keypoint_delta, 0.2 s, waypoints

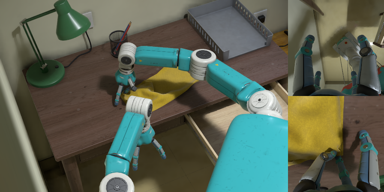R -164 1419 1405, -16 99 6, -91 -17 37, 0, tips 0 -6 125, 76 0 122, 0 4 127, -75 0 122. L -76 1292 991, 0 100 0, 37 0 93, 126, tips 0 73 123, 73 0 123, 0 -73 123, -73 0 123. Camera 2197, -4 72 69, 100 6 0

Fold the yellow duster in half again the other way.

R500502500499501500499501500t500514493i500500500m500481489r500500500 L500500500
